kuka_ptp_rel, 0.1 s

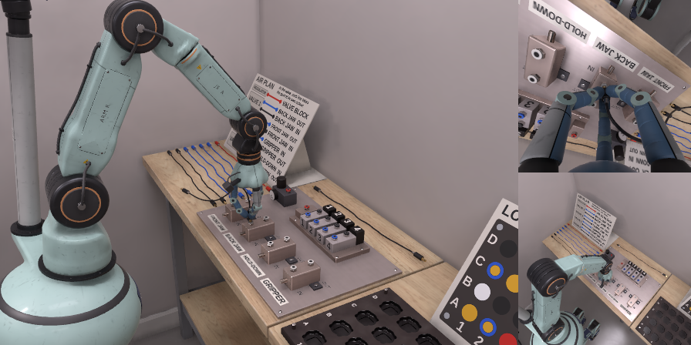R joints 10 12 121 3 38 -92, 373 -67 78, 0 0 -100, 17 99 0, 6, tips 0 -9 145, 10 5 147, -11 6 147. Torso joints 255. Camera -279 -1015 755, 53 73 -44, 81 -59 -2

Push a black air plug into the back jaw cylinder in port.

PTP_REL {A1 -0.04, A2 0.15, A3 0.01, A4 -0.01, A5 -0.16, A6 0.04}
GRIP(24.0)
